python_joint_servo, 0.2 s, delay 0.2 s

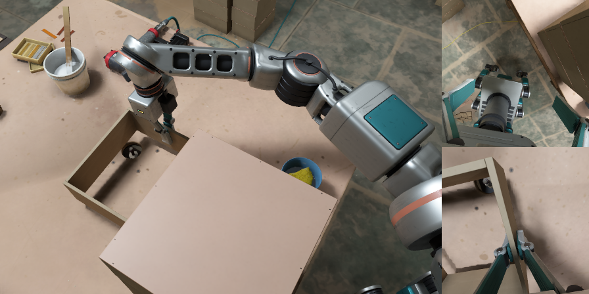R joints -51 117 82 54 -133 134 167, 612 -661 101, -10 9 -99, -70 -71 1, 8. L joints 149 4 -86 92 -89 116 -127, 428 -54 258, -7 0 -100, 1 -100 0, 144. Torso joints 131. Camera 613 -97 945, -12 -51 -85, -97 24 0
right.servo_j([-0.884, 2.035, 1.425, 0.949, -2.320, 2.337, 2.910])
right.gripper.move(0.008)
left.servo_j([2.603, 0.066, -1.495, 1.608, -1.546, 2.018, -2.210])
left.gripper.move(0.144)
torso.move(0.131)

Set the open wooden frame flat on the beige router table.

right.servo_j([-0.830, 1.932, 1.384, 0.984, -2.329, 2.351, 2.834])
right.gripper.move(0.000)
left.servo_j([2.601, 0.067, -1.495, 1.610, -1.546, 2.016, -2.208])
